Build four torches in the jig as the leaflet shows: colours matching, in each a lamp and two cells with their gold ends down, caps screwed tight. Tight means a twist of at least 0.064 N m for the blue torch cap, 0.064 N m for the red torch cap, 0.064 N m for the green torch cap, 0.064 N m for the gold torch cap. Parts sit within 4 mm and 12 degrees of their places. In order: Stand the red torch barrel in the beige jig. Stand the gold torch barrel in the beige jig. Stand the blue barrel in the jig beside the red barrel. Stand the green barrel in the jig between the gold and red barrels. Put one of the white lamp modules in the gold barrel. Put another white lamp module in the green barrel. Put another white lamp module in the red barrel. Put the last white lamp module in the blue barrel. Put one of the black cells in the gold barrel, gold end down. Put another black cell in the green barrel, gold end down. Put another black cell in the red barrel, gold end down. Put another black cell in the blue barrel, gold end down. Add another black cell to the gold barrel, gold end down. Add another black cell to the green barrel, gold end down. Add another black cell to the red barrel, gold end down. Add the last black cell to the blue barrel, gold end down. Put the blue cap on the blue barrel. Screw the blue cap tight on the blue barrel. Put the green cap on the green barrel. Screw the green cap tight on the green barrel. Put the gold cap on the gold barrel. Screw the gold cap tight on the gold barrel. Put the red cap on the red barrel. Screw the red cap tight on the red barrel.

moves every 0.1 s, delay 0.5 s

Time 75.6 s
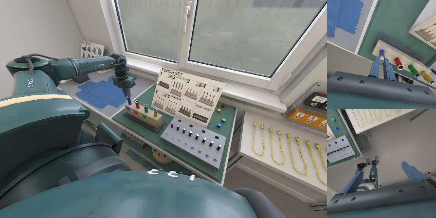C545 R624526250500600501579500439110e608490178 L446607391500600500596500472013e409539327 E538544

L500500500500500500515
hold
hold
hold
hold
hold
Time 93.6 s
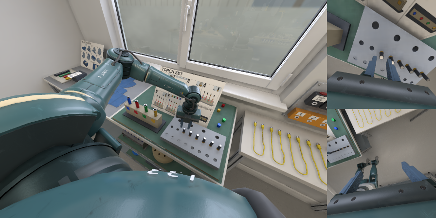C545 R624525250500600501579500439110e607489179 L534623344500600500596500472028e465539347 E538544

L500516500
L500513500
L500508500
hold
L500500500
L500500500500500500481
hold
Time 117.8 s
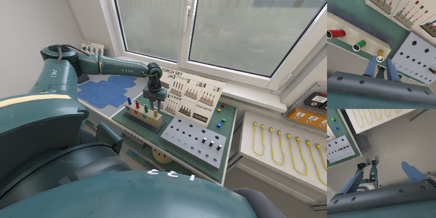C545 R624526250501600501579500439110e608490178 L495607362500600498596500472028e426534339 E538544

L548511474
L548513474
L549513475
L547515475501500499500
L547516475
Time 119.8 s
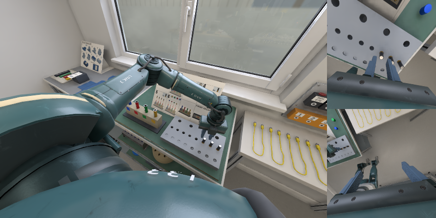C545 R624526250500600501579500439110e608490178 L559624328500600500596500472028e490542342 E538544

L500503500
hold
L500500500500500500481
L500500500
hold
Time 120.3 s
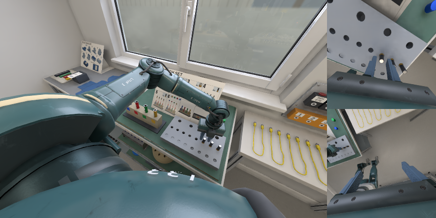C545 R624526250500600501579500439110e608490178 L559630328500600500596500472028e491545341 E538544

hold
hold
hold
L499489501500500500495
L495477503500500500504
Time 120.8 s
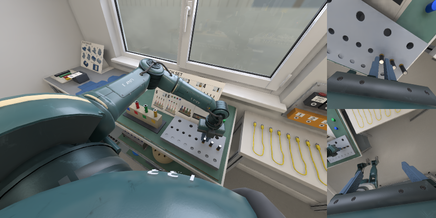C545 R624526250500600501579500439110e608490178 L559631328500600500596500472013e491546341 E538544

L481469511
L466469518
L457471523
L455473525
L454474525
L454475525e448486501
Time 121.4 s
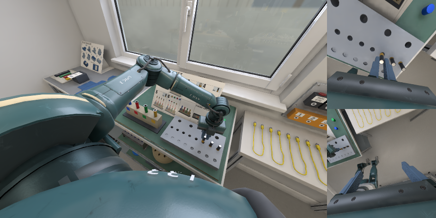C544 R624526250500600501579500439110e607490178 L555623330500600500596500472013e486541343 E538544

L453476525e449486497
L453477526
L453478526
L453479526
L453481527
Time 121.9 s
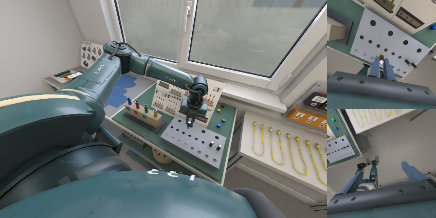C545 R624526250500600501579500439110e608490178 L534610341500600500596500472013e465534347 E538544

L452482527
L452484527500500500500
L451487527
L451493527
L454499526
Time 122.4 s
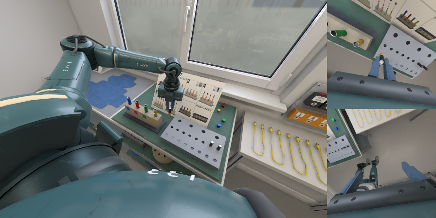C545 R624526250500600501579500439110e608490178 L507597356500600500596500472013e434530342 E538544

L467508519
L482514510
L493511504
Le501497500
hold
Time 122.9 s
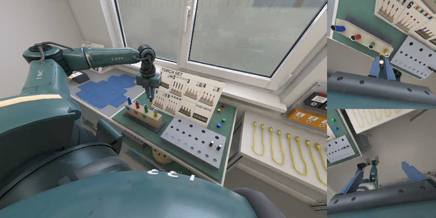C545 R624526250500600501579500439110e608490178 L484591369501600500596499472013e418533334 E538544

hold
hold
L500506500499500500500
L500511499498500501500
L500513499
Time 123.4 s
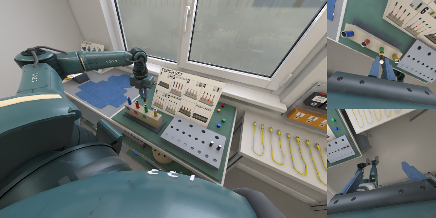C545 R624526250500600501579500439110e608490178 L476595373500600500596500472013e414535331 E538544

L500512500
L500516500
L500519500
L500520500
L500517500
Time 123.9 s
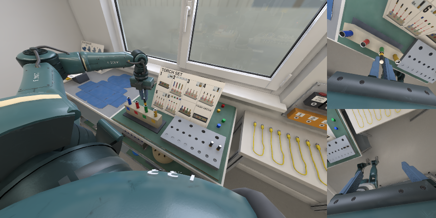C545 R624526250500600501579500439110e608490178 L476598373499600498596500472013e415535331 E538544

L500510500
L500503500500500500500
hold
hold
L500500500500500500515
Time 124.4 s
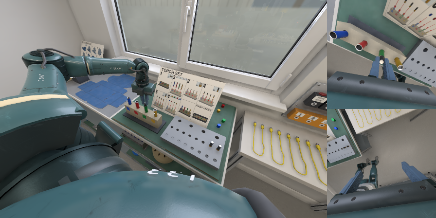C545 R624526250500600501579500439110e608490178 L477607373499600498596500472013e416536332 E538544

hold
hold
hold
hold
hold
L504492497
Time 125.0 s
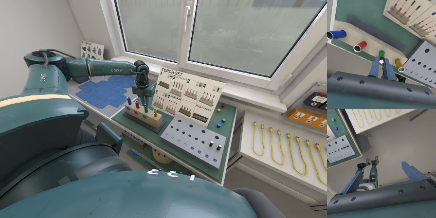C545 R624526250500600501579500439110e608490178 L477609373499600498596501472018e416537333 E538544

L511484494
L525483487
L537488479
L545495475e526490515
L546500474e530491516
L546503474e534493516
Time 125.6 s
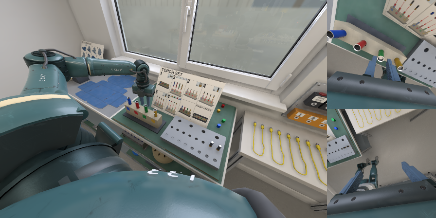C545 R624526250500600501579500439110e608490178 L479606371499600498596500472028e417536333 E538544

L546506474e536495515
L547508474e541496514
L546508475501500499500
L546509475
L545511475
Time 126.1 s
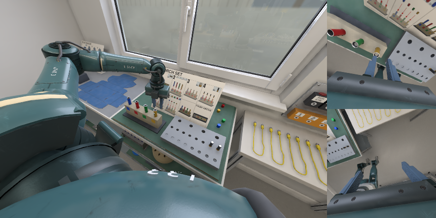C545 R624526250501600501579500439110e607490178 L498603361499600499596501472028e427533339 E538544

L546512475
L545512475e548504502
L545513475e551503498
L545514475e550508495
L545515475e548511492
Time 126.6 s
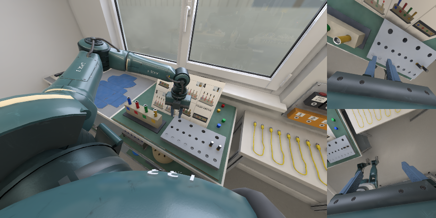C545 R624526250501600501579500439110e608490179 L525608346499600499596500472028e453532347 E538544

L545515476
L543517477501500499500
L539518478
L530516483
L519513490
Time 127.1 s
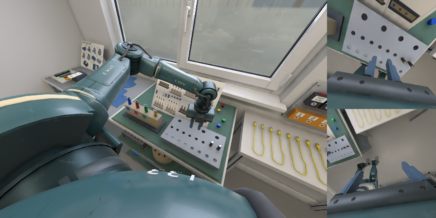C545 R624526250500600501579500439110e607490178 L546614334499600499596500472028e474534346 E538544

L509508496
hold
hold
hold
L499506500
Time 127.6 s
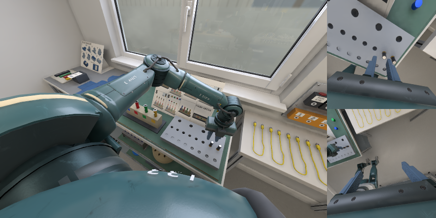C545 R624526250500600501579500439110e607490178 L566623323500600500596500473028e497542339 E538544

L499512500
L499516500
L500514500
L500508500
hold
hold
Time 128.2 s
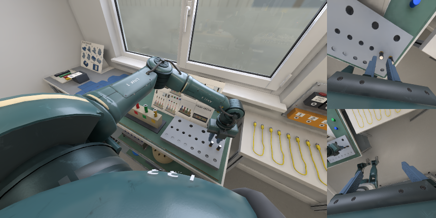C545 R624526250500600501579500439110e608490178 L567626323500600500596500472028e498544338 E538544

L500500500500500500481
hold
hold
hold
hold
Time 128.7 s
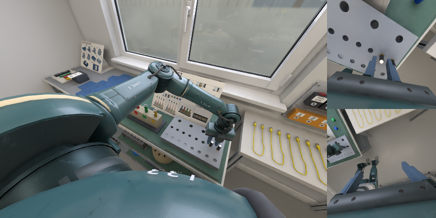C545 R624526250500600501579500439110e608490178 L567630323500600500596500472028e499547338 E538544

hold
L500500500500500500495
L500500500500500500504
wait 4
L499490500
L497479502
L486470509
L472467516
L462469521
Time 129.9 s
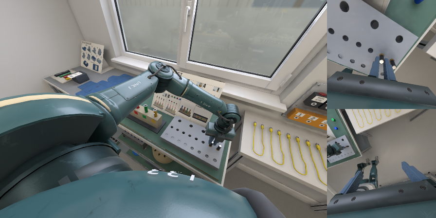C545 R624526250500600501579500439110e608490178 L567630323500600500596500472013e499547338 E538544

L458474523e456479514
L457478524
L456479524
L455481525
L455481525
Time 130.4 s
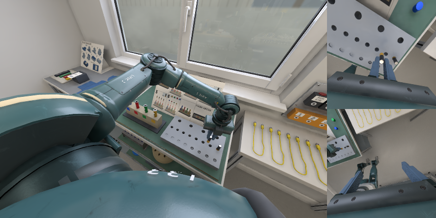C545 R624526250500600501579500439110e607490178 L559618328501600500596499472013e487538343 E538544

L455482525
L455483526
L455485526e455496493
L454485526e456497490
L454486526e458500488
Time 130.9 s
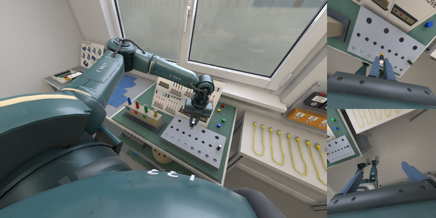C545 R624526250500600501579500439110e608490178 L536606340501600500596499472013e461531347 E538544

L454487526e459503486
L454487526e463504485
L453489526e466505484
L453490527
L453491527
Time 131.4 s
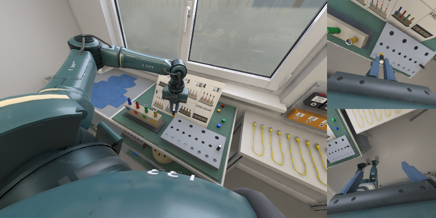C545 R624526250500600501579500439110e608490178 L512598354500600500596500472013e436530342 E538544

L453494527
L454496527
L454501526
L457506524
L470512517
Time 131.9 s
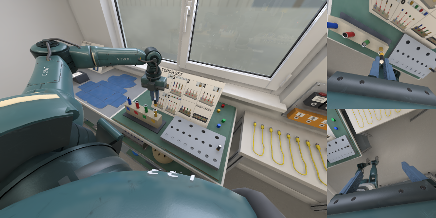C545 R624526250500600501579500439110e608490178 L490592366500600500596500472013e421532336 E538544

L484514510
L494510504
L499504500500500500500
hold
hold
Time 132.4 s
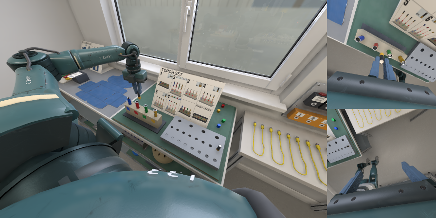C545 R624526250500600501579500439110e608490178 L464592380500600500596500472013e410537327 E538544

L500505500499500500500
L500510500498500501500
L501512500
L501512500
L500515499
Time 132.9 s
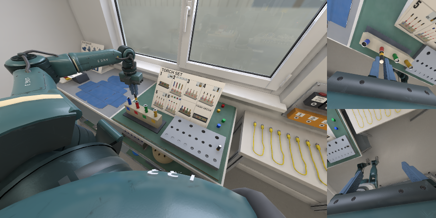C545 R624526250500600501579500439110e608490178 L461596382500600500596500472013e409537327 E538544

L499519500
L500520500
L500517500
L500510500
hold
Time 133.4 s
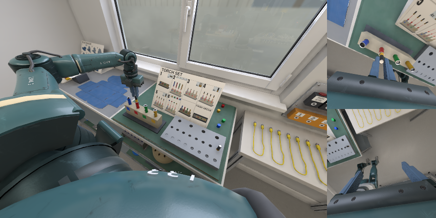C545 R624526250500600501579500439110e607490178 L462601381499600498596500472013e411538328 E538544

hold
hold
L500500499500500500515
hold
L500500500
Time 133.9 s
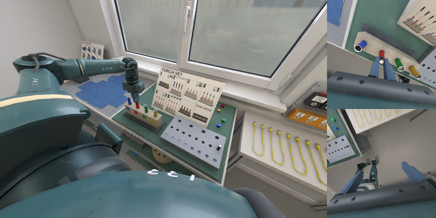C545 R624526250500600501579500439110e608490178 L461609382499600498596500472013e411539329 E538544

hold
hold
hold
L505492497
L513484493
L527482485e507492504
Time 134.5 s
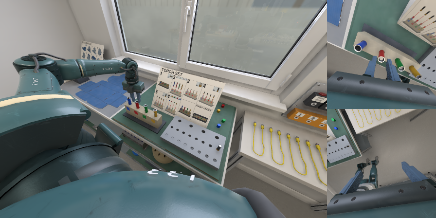C545 R624526250500600501579500439110e608490178 L461609381499600498596500472028e411539329 E538544

L539487478
L546492475
L547497473500500500500
L548500473
L548502473e528490516
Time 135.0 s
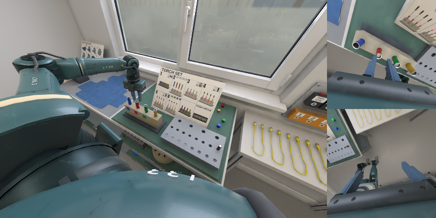C545 R624526250500600501579500439110e608490178 L465605379499600498596500472028e411538329 E538544

L548504473
L547505473
L547506472
L548506473
L547508473
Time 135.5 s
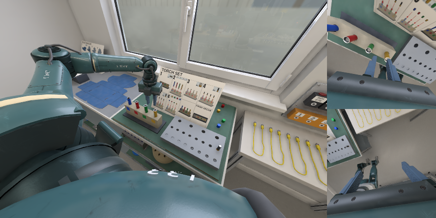C545 R624526250501600501579500439110e608490178 L489602366499600499596501472028e421535336 E538544

L548508474501500499500e546498509
L547509473e549497506
L547510473
L547511474
L547510474
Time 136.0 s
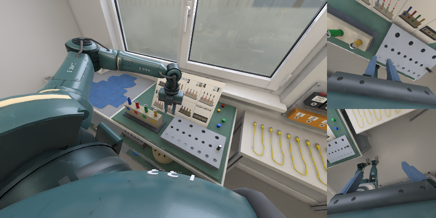C545 R624526250501600501579500439110e607490178 L517605351499600499596501472028e445531345 E538544

L546511474
L547512474
L547514474
L546515474501500499500
L545517475e546513480
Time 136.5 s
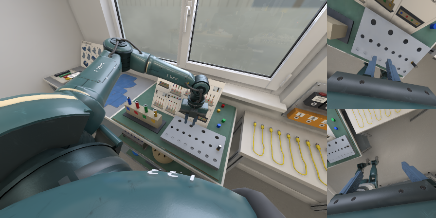C545 R624526250501600501579500439110e607490178 L542611337499600499596501472028e471533346 E538544

L541518477e542514478
L530518483e532512481
L518515490e518511488
L508508497e509505494
L502503499e501502499
